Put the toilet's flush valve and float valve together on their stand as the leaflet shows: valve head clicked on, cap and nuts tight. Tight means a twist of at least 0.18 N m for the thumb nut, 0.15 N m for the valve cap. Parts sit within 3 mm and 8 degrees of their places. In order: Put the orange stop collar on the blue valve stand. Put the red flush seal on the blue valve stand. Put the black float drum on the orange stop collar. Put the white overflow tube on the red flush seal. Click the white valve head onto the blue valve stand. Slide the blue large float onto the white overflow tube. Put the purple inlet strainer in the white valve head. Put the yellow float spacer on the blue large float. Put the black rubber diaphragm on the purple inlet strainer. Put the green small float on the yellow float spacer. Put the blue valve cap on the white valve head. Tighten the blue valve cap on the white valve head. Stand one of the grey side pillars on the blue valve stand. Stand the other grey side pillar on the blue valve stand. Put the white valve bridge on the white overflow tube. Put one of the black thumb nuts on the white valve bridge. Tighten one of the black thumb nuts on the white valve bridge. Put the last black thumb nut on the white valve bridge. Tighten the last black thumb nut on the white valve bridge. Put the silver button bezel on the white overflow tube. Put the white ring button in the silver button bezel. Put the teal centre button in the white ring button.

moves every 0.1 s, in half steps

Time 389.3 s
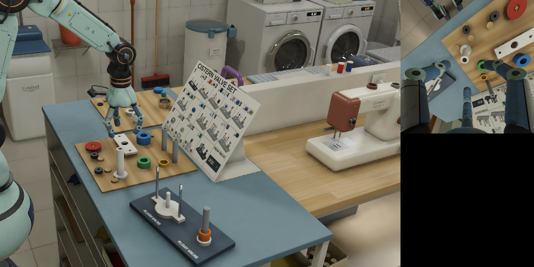C527 R447673585500600499555501583071t500456646i538522646m463522646e386561547

R436504573
R438504575t500498500i502501500m498501500
R440510574
R445518569
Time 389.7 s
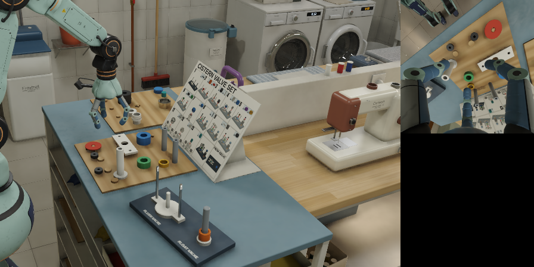C527 R434675601500600499555501583075t500454646i539523646m461523646e384561551

R446524567m499501500
R444530566t500499500m499501500
R447542563
R452554558
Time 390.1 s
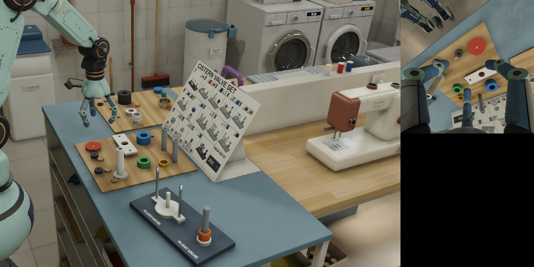C527 R422683616500600499555501583076t500454646i540523646m460523646e385564559

R460558547
R468560536i501500500
R482556521502502500500
R492550511
